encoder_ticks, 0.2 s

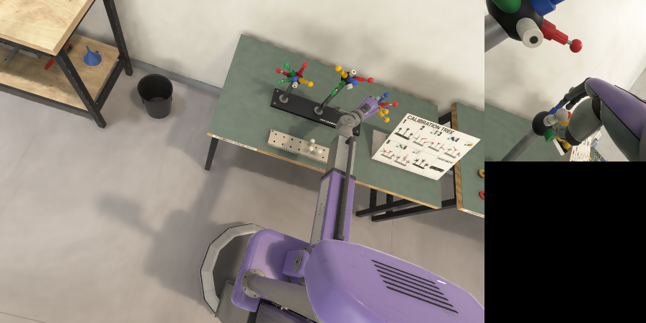R joints 2 81 154 -101 -33 96, 870 -137 991, 60 -51 -62, 58 -26 77, 34, tips 15 22 121, 24 71 123, 6 71 122, -8 30 72, -18 31 65. Torso joints 629. Base. Camera -45 424 1960, 38 -7 -92, 31 -93 20
2068,2971,154,900,1673,3141,34,15,22,121,24,71,123,6,71,122,-8,30,72,-18,31,65,629,0,0,2048

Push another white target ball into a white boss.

2062,2977,145,911,1668,3129,34,15,23,121,24,71,123,6,72,122,-9,31,75,-18,31,66,629,0,0,2048
